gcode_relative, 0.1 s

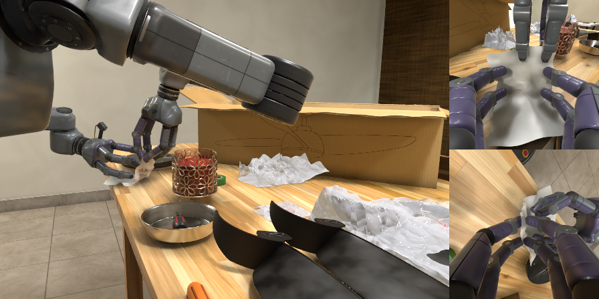R 512 -52 86, -2 35 -94, -3 94 35, 0, tips 22 -6 178, 22 11 177, -22 7 178, -22 -9 178. L 525 4 47, 11 -96 -25, -99 -11 0, 61, tips 22 41 175, 22 -39 175, -22 -40 175, -22 41 175. Camera -379 -660 296, 91 38 -18, 39 -92 0

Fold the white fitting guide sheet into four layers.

T2 G91 G1 X-0.4 Y4.7 Z0.7 A0.0 B0.0 C0.0 S45.2
T2 M100 (thumb) 0.0 -7.8 -1.3
T2 M100 (index) 0.0 10.6 -2.3
T2 M100 (middle) 0.0 9.3 -2.2
T2 M100 (ring) 0.0 -10.0 -2.3
